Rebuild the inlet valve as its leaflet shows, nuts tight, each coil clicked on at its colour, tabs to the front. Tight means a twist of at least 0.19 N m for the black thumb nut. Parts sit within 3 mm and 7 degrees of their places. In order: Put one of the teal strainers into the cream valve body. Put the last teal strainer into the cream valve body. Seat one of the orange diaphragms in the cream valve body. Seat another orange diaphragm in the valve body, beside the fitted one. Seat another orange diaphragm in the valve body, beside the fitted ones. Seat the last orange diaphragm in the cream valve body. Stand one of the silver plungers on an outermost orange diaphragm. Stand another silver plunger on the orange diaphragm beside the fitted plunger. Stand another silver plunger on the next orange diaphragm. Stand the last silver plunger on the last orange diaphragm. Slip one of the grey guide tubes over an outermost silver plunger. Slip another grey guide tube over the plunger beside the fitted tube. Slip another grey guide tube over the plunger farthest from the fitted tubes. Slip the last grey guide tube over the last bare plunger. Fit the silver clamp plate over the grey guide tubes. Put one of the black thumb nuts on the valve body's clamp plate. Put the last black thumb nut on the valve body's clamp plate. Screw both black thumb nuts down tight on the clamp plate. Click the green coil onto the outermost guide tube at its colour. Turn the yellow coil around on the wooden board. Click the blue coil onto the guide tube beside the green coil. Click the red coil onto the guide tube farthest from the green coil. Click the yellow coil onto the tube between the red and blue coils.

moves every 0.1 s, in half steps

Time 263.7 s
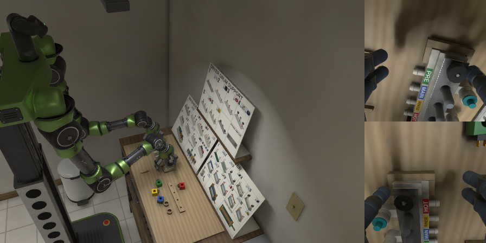C540 R485820525500600500410500456091t500446646i512554647m488554647e408766455 L463820570500600500586500551097t500560645i512446647m488446647e363768543

R492498534t500498500 L510500470t500494501
R480498526 L508500472t500493501
R474498516 L508498474t500492501
R472500500 L512498486
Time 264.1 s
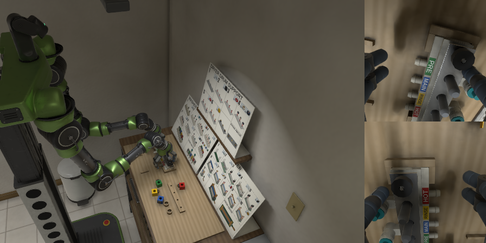C540 R482820529500600500410500455092t500445646i512554647m488554647e409766457 L465820565500600500586500551092t500554646i512446647m488446647e364768542

R476500488 L518498500t500495501
R486500478 L518498516t500501500
R496500476 L512498526t500503500
R504500472t500503500 L500498534
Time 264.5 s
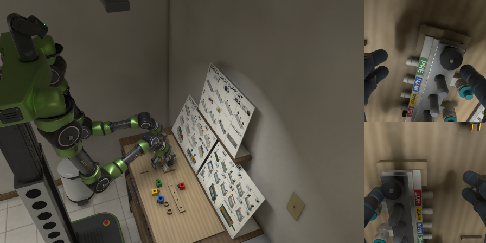C540 R480820527500600500411500455097t500440645i512554647m488554647e407767454 L468820569500600500586500551091t500554646i512446647m488446647e367767543

R506500470t500506500 L488498534
R506500468 L476498526
R508500472t500507501 L472498514
R512498482t500507501 L474498498
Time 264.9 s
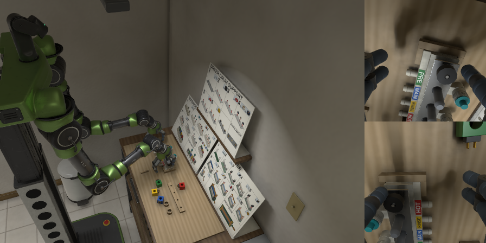C540 R482820522500600500410500455092t500445645i512554647m488554647e406767452 L464820573500600500586500551092t500555646i512446647m488446647e365768544

R518496498t500505501 L478498486
R518498514t500499500 L490498478
R514500526 L500498476
R502500532 L506498472
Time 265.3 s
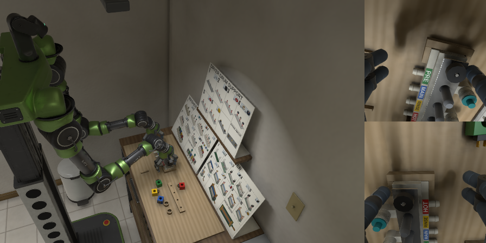C540 R485820525500600500410500456091t500446646i512554647m488554647e408766454 L463820570500600500586500551097t500560645i512446647m488446647e363768543

R492496534 L508498470t500495500
R480496526t500499500 L508498470t500494501
R474496516 L508498474t500493501
R472498500 L512500484t500493501
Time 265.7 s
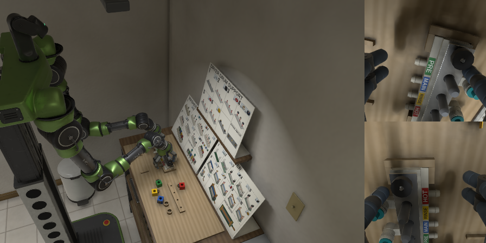C540 R482820529500600500410500455092t500445646i512554647m488554647e409766457 L465820566500600500586500551092t500555646i512446647m488446647e364768542

R476500486 L516500500t500495500
R488500478 L516500516t500500499
R498502474 L512498528t500502500
R504500472 L502498534t500503500
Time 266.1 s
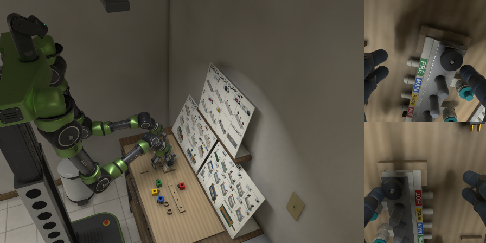C540 R481820526500600500411500455097t500440645i512554647m488554647e407767454 L467820569500600500586500551091t500554646i512446647m488446647e367768543

R506500470t500506501 L490496532
R506500470t500507501 L478496524
R508500474t500508501 L472496514
R512500484 L474496498
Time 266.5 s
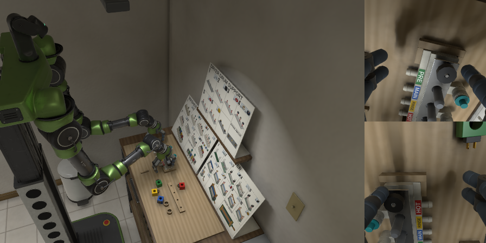C540 R482820522500600500410500455091t500446646i512554647m488554647e406767452 L464819573500600500586500551092t500555646i512446647m488446647e365768544

R518498498t500504500 L478498486
R518498514t500499500 L488500478
R514498524t500497500 L498500474
R502498532 L506500472
